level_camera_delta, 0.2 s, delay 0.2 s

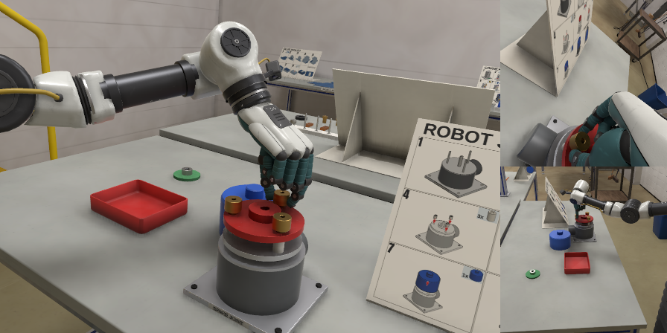R 65 238 557, -1 100 1, 82 1 -57, 10, tips 15 30 125, 15 66 125, 7 44 71, -10 40 62, -21 39 56. Base. Camera 387, 3 33 94, 100 -8 0

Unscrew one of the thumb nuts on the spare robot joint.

R500499500500485500490t500504499i500495499m500500497r500501498l500501499 B500500500
